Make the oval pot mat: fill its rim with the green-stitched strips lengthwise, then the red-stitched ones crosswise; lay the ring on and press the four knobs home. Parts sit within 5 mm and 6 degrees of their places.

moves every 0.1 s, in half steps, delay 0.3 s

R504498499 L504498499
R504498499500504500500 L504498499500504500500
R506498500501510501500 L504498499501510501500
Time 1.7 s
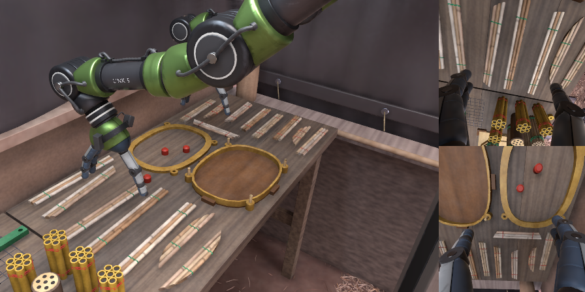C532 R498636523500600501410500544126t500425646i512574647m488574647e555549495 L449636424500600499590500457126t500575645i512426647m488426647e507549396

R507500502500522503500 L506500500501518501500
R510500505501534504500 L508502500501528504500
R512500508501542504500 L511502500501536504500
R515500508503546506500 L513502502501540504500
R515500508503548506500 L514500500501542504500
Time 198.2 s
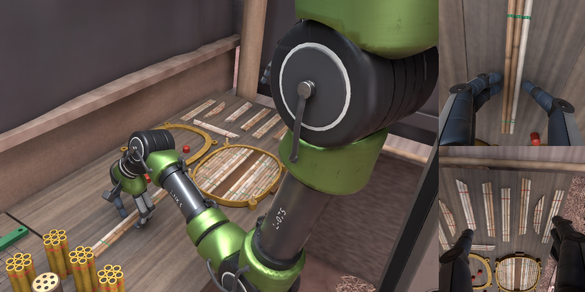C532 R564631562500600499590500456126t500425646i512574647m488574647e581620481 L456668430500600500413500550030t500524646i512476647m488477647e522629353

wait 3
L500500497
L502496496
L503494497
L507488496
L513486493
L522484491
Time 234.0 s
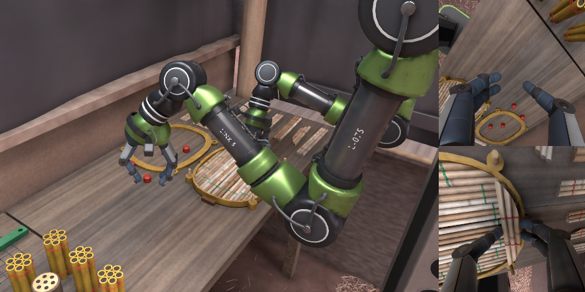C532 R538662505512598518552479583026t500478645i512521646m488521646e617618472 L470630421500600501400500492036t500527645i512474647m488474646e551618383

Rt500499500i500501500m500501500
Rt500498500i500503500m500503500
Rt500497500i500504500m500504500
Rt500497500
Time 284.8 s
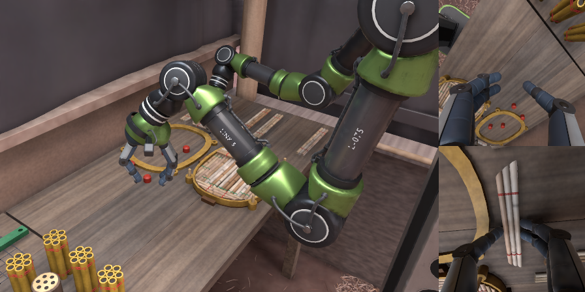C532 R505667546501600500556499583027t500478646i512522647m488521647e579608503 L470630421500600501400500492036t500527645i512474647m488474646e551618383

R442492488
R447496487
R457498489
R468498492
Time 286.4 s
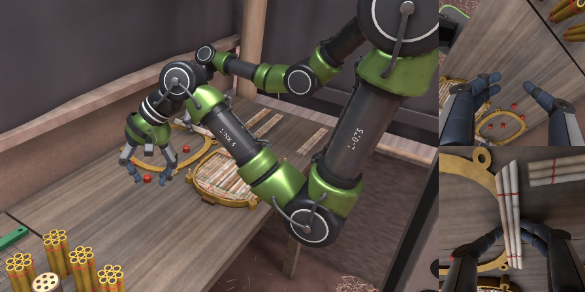C532 R490667543501600500556499583026t500478645i512521646m488521646e568602507 L470630421500600501400500492036t500527645i512474647m488474646e551618383

R506478497
R507462490
R509450478
R513446458499498501500
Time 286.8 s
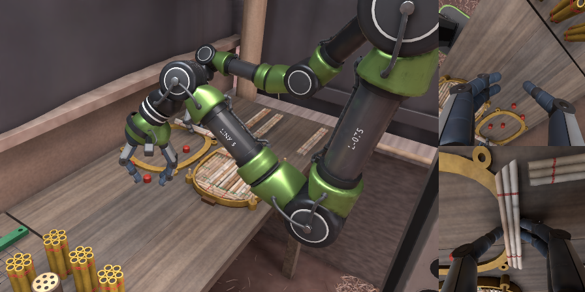C532 R490666543501600500556499583026t500478645i512521646m488521646e569603506 L470630421500600501400500492036t500527645i512474647m488474646e551618383

R516448438
R521462423497498503500
R524476412497498503500
R527488406494498503500
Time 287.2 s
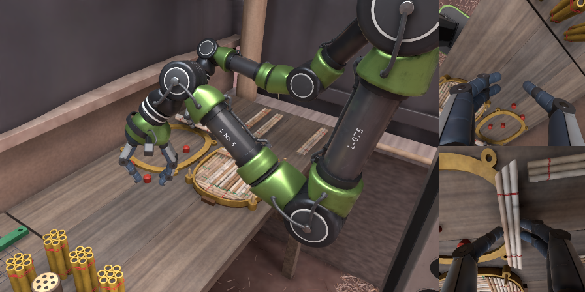C532 R491659540501600500555500583026t500478645i512521646m488521646e572605503 L470630421500600501400500492036t500527645i512474647m488474646e551618383

R529494405493498504500
R530496403493498504500
R533498404493498504500
R532498402493498504500
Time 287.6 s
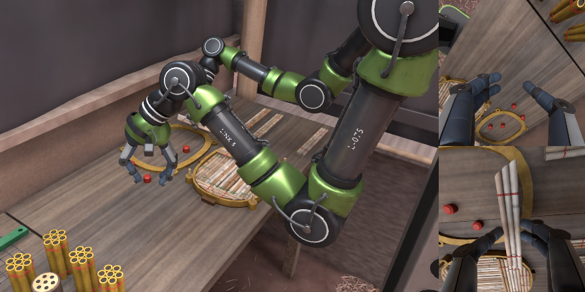C532 R494655526499600498554502584026t500478645i512521646m488521646e578611495 L470630421500600501400500492036t500527645i512474647m488474646e551618383

R529498402493500504500
R529498402493500504500
R529498402493498504500
R529498402493498504500
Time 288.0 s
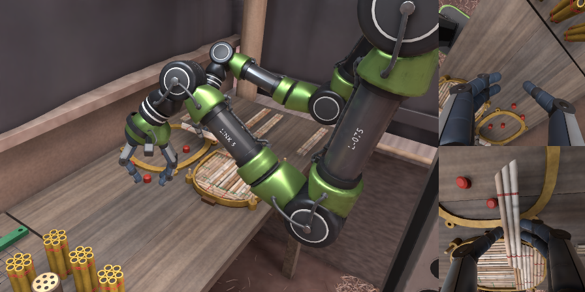C532 R499655511497600495553506584026t500478645i512521646m488521646e587615488 L470630421500600501400500492036t500527645i512474647m488474646e551618383

R527498403493498504500
R530498403493498504500
R530498403491498505500
R530500403491498505500
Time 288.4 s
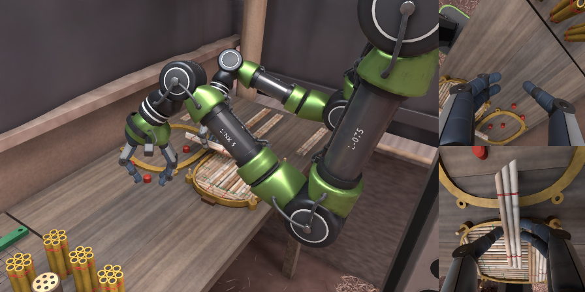C532 R503655496495599491553510584026t500478645i512521646m488521646e595617482 L470630420500600501400500492036t500527645i512474647m488474646e551618383

R529500402491498505500
R529498402493500504500
R527500403493500504500
R525510419
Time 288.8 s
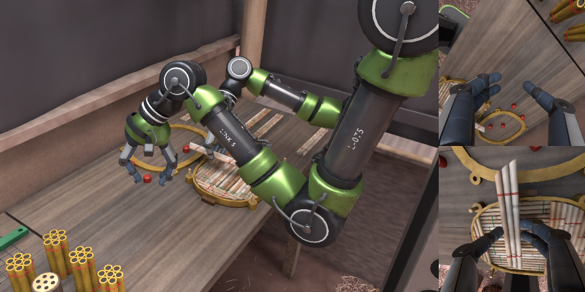C532 R507655481493599487552515584026t500478645i512521646m488521646e603618477 L470630420500600501400500492036t500527645i512474647m488474646e551618383

R519524438494498503500
R513534464
R508536482
R506526495499500501500
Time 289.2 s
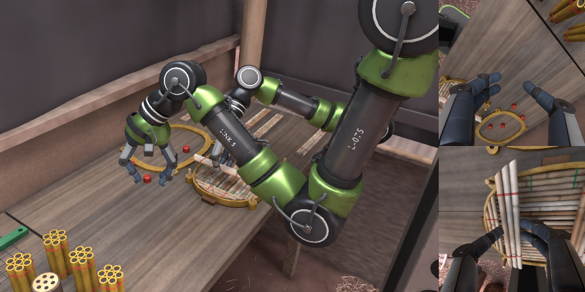C532 R511656467491598484551518584026t500478645i512521646m488521646e610619475 L470630420500600501400500492036t500527645i512474647m488474646e551618383

hold
hold
hold
hold
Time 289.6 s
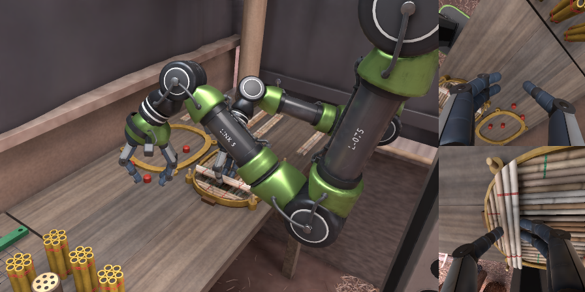C532 R512661464491598483551520584026t500478645i512521646m488521646e612619475 L470630421500600501400500492036t500527645i512474647m488474646e551618383

R503506500
R504510502
R504514502
R504512502i500499500m500498500
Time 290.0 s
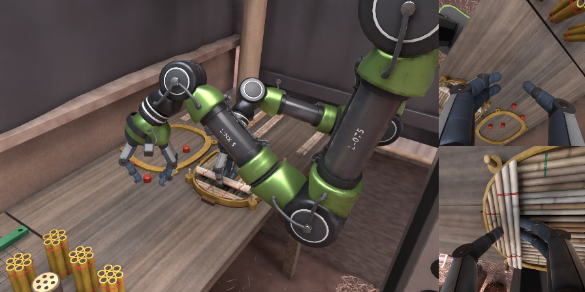C532 R512661464490598483551520584026t500478645i512521646m488521646e612619475 L470630420500600501400500492036t500527645i512474647m488474646e551618383

R503508500t500501500m500499500
Rt500499500i500501500m500501500
Rt500498500i500502500m500502500
Rt500496500i500504500m500504500
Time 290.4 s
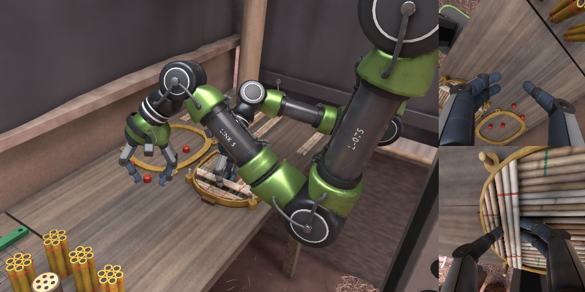C532 R513663464490598483551520584026t500478645i512521646m488521646e613619475 L470630420500600501400500492036t500527645i512474647m488474646e551618383

hold
Rt500496500
Rt500496501m500502500
Rm500502500
R500500497t500499500
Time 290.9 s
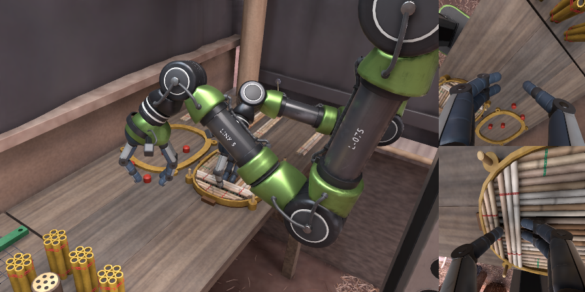C532 R513663464490598483551520584030t500477645i512524646m488524646e613619475 L470630421500600501400500492036t500527645i512474647m488474646e551618383

R499500496i500501500
R497500491
R496500490499502501500i500501500
R495500488
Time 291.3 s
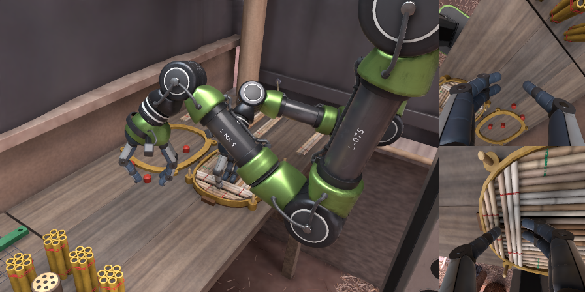C532 R513663464490598483551520584035t500473645i512525646m488525646e612619475 L470630420500600501400500492036t500527645i512474647m488474646e551618383

R495500488
R496500490
R497500491
hold
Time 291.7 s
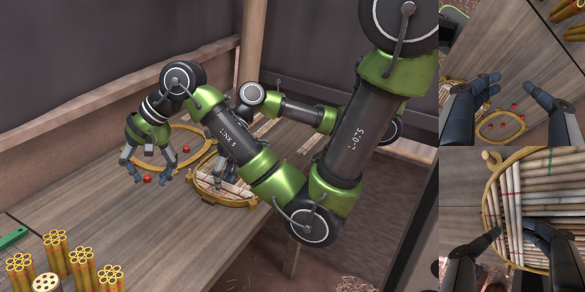C532 R512663462490598483551520583036t500473645i512526646m488526646e612619475 L470630420500600501400500492036t500527645i512474647m488474646e551618383

Rm500499500
Ri500499500
hold
hold
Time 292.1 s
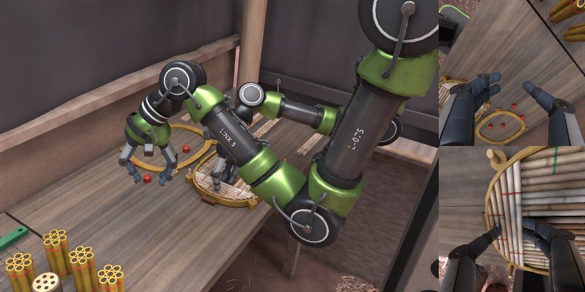C532 R511663461490598483551520583035t500473645i512526646m488526646e612619475 L470630420500600501400500492036t500527645i512474647m488474646e551618383

R503490503
R504482510499502501500
R502476523499508499500
R500478541500514497500
R493476569500526494500
R490474594500534492500m500501500
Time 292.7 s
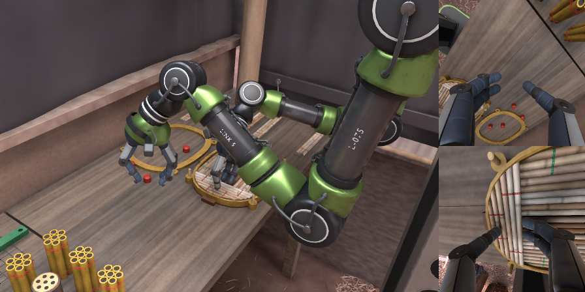C532 R512661463489598482552521583035t500473645i512525646m488525646e612619475 L470630420500600501400500492036t500527645i512474647m488474646e551618383

R486472611502542490500i500501500
R486472617502546490500
R487478618503548489500
R487484618505548490500
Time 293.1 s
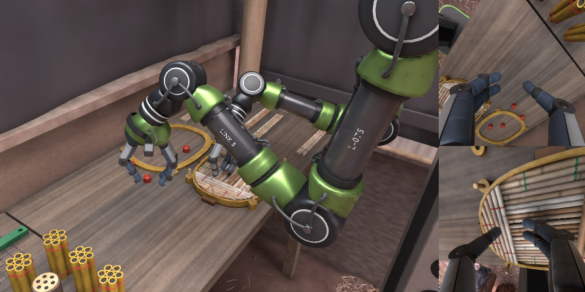C532 R510658475491598483565519573035t500473645i512525646m488526646e610619475 L470630420500600501400500492036t500527645i512474647m488474646e551618383

R489492620506548489500
R489498620506546489500
R489500623507546490500
R490502621507546490500
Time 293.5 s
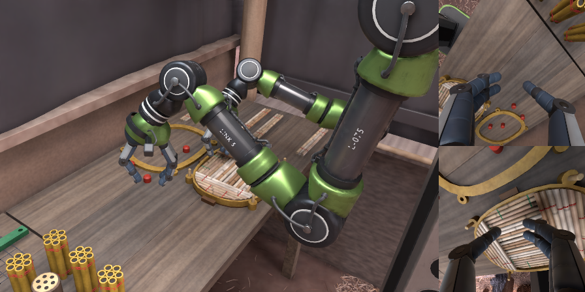C532 R508655494492599487583514555036t500473645i512526646m488526646e605618478 L470630420500600501400500492036t500527645i512474647m488474646e551618383

R490500621507548490500
R490500619509548492500t500495500i500505500m500505500
R490498619509548492500t500490500i500509500m500509500
R487498618509548492500t500495500i500504500m500504500
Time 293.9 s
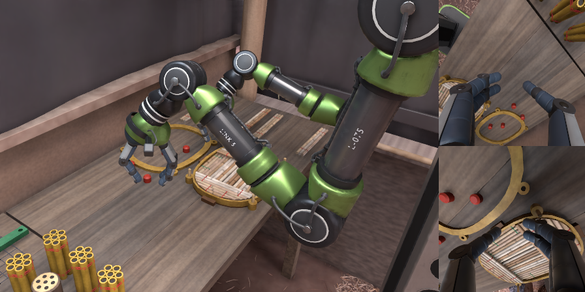C532 R506655513495600491594507533036t500473645i512526646m488526646e599618482 L470630421500600501400500492036t500527645i512474647m488474646e551618383

R487498618509548495500t500490500i500509500m500510500
R487502618509548495500t500496500i500504500m500504500
R489504620507548496500t500488500i500512500m500512500
R487508621506548497500t500497500i500504500m500504500
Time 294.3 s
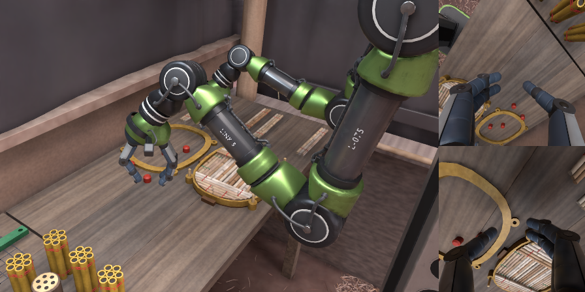C532 R504655532498600496600502507050t500466645i512533646m488533646e593616487 L470630421500600501400500492036t500527645i512474647m488474646e551618383

R489510623504548499500t500490500i500511500m500511500
R487514621503548500500t500485500i500516500m500516500
R489516623503548500500t500479500i500521500m500521500
R489518620503548500500
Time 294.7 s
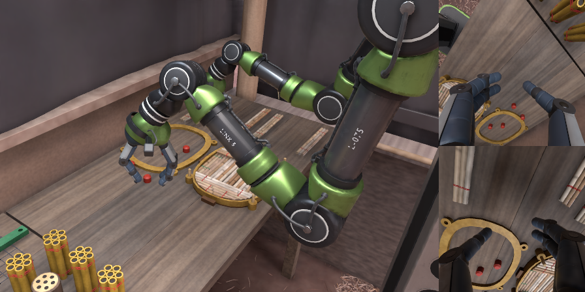C532 R502657550500600499598500481068t500457645i512542646m488542646e586613495 L470630421500600501400500492036t500527645i512474647m488474646e551618383

R492522612503544500500
R494524596501538501500
R495528565501526501500
R497530535
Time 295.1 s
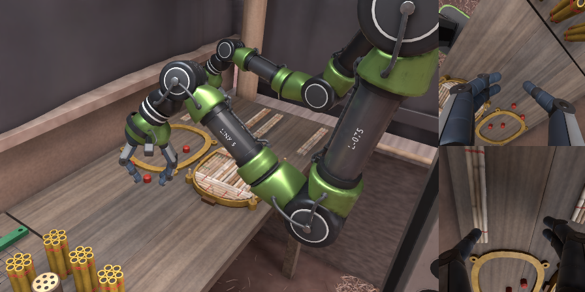C532 R500660570500600499590500457108t500437645i512562647m488562647e579609504 L470630421500600501400500492036t500527645i512474647m488474646e551618383

R498522513
R500512503
hold
hold
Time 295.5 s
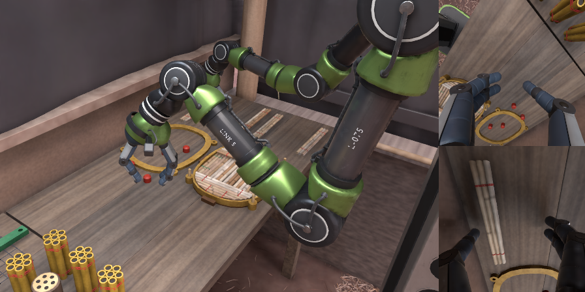C532 R499664578499600499585500447109t500436645i512562646m488563646e576606508 L470630421500600501400500492036t500527645i512474647m488474646e551618383

hold
hold
R500502497
R500504497
R500506497
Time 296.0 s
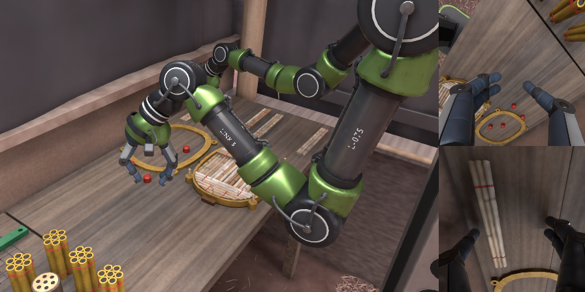C532 R499665578499600500585501447109t500436645i512562646m488563646e576606508 L470630421500600501400500492036t500527645i512474647m488474646e551618383

R500508497
R499506499
R499506499
hold
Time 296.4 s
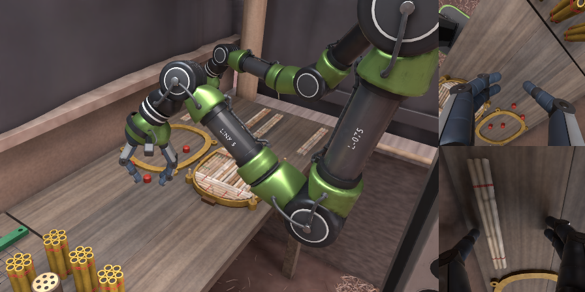C532 R499666578499600500585500447109t500436645i512562646m488563646e576606508 L470630421500600501400500492036t500527645i512474647m488474646e551618383

R501502499499500499500
hold
Rt500505500i500495500m500495500
hold
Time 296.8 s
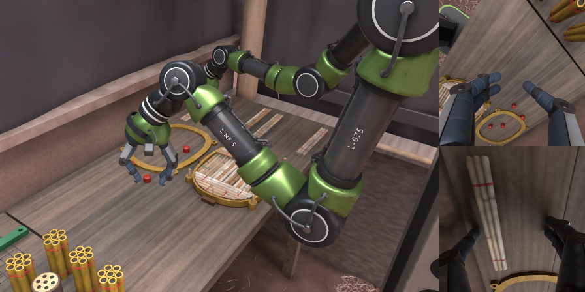C532 R498667578499600500585500447109t500436645i512562646m488563646e576605509 L470630421500600501400500492036t500527645i512474647m488474646e551618383

Rt500505500i500495500m500495500
Rt500505500i500495500m500495500
Ri500497501m500497501
Rt500504501i500497501m500497501
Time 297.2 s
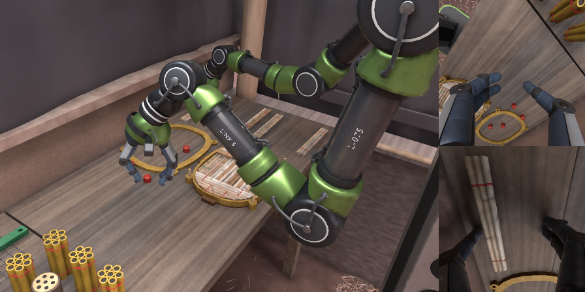C532 R498667578500600499585500447100t500441645i512558646m488558646e576605509 L470630421500600501400500492036t500527645i512474647m488474646e551618383

Rt500502500i500498500m500498500
Rt500502500i500498500m500498500
Rt500507500i500494500m500494500
Rt500505500i500496500m500491500
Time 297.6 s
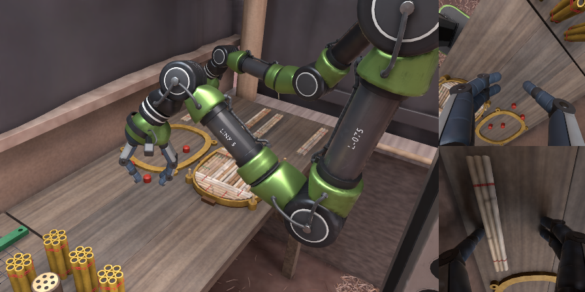C532 R498667578500600499585500447092t500445646i512554647m488555647e576605509 L470630421500600501400500492036t500527645i512474647m488474646e551618383

Rt500505500i500496500m500496500
Rt500504500i500496500m500496500
Rt500504500i500496500m500497500
Ri500496500
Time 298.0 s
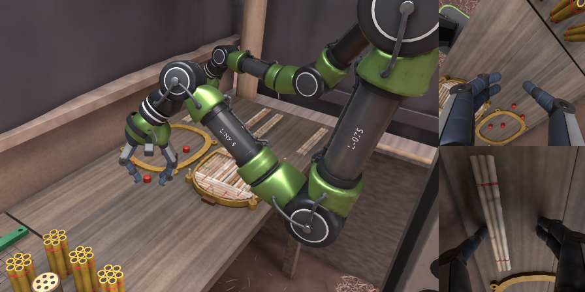C532 R498667578500600499585500447081t500450646i512550647m488547647e576605509 L470630421500600501400500492036t500527645i512474647m488474646e551618383

Rt500503500i500499500
Rt500501500i500498500
Rt500503500m500498500
Rt500503500i500497500m500497500
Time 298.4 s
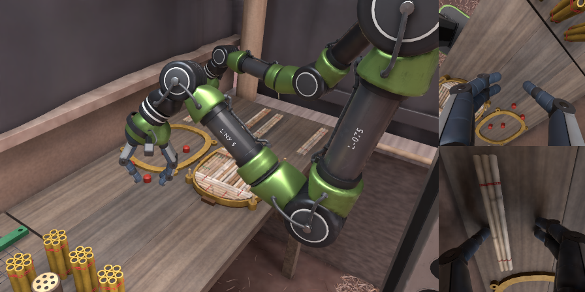C532 R498667578500600499585500447074t500454646i512546647m488545647e576605509 L470630421500600501400500492036t500527645i512474647m488474646e551618383

Rt500505500i500490500m500495500
Rt500505500i500495500
Rt500505500i500495500m500495500
Rt500504500i500496500m500495500
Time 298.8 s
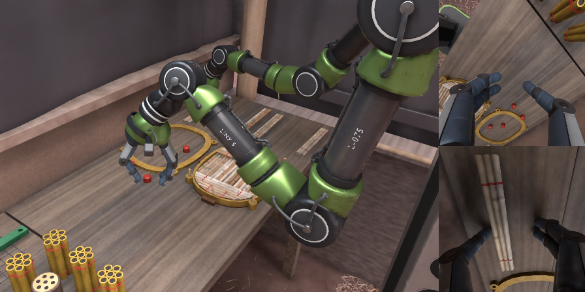C532 R498667578500600499585500447068t500458646i512542647m488542647e576605509 L470630421500600501400500492036t500527645i512474647m488474646e551618383

Rt500501500i500499500m500499500
Rt500503499i500497499m500498499
Rt500503500i500496500m500496500
Rt500510500i500489500m500488500
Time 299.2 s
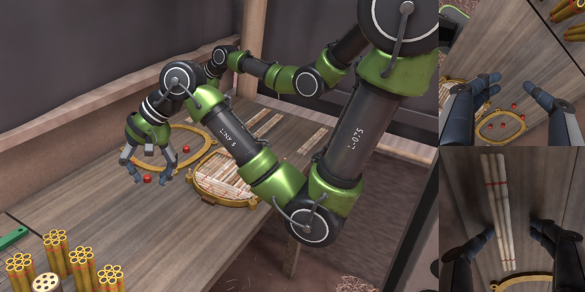C532 R498667578500600499585500447058t500462646i512537647m488538647e576605509 L470630421500600501400500492036t500527645i512474647m488474646e551618383

Rt500503500i500498500m500498500
Rt500502500i500498500m500498500
Rt500501500i500499500m500499500
Rt500504500i500496500m500496500
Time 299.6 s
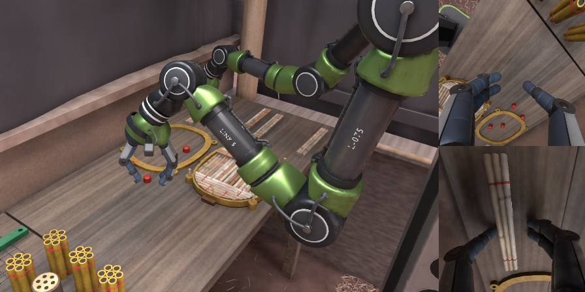C532 R498667578500600499585500447044t500469646i512530647m488530647e576605509 L470630421500600501400500492036t500527645i512474647m488474646e551618383

Rt500503500
Ri500498500
Rt500503499i500498499m500497499
Rt500502500i500499500m500498500
Rt500503500i500498500m500498500
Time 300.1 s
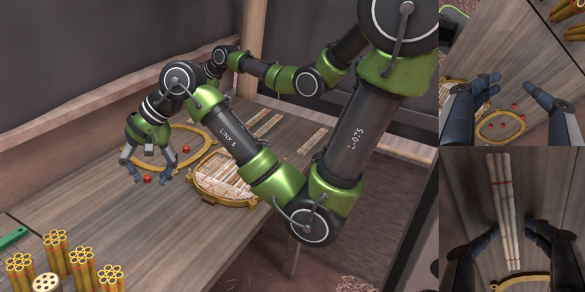C532 R498667578500600499585500447040t500471645i512528647m488529647e576605509 L470630421500600501400500492036t500527645i512474647m488474646e551618383

Ri500498500
Rt500500501i500499500
Rt500499500
hold
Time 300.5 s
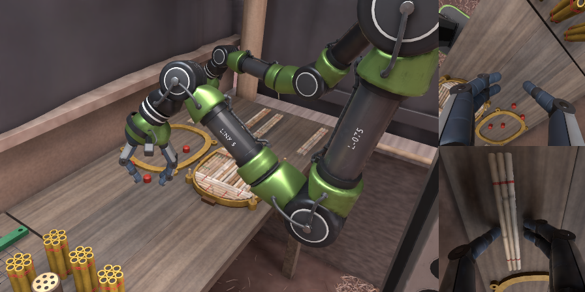C532 R498667578500600499585500447036t500473645i512526646m488526647e576605509 L470630421500600501400500492036t500527645i512474647m488474646e551618383

hold
R500496500
R499496501
R499498501
R500502500
R500504500
hold
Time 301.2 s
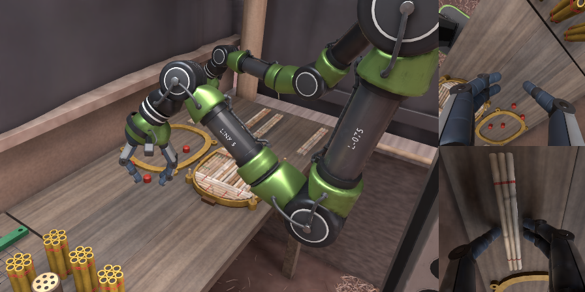C532 R498667578500600499585500447036t500473645i512526646m488526647e575605509 L470630421500600501400500492036t500527645i512474647m488474646e551618383

hold
R501500499t500504500i500496500m500496500
Ri500495500m500495500
Rt500504500
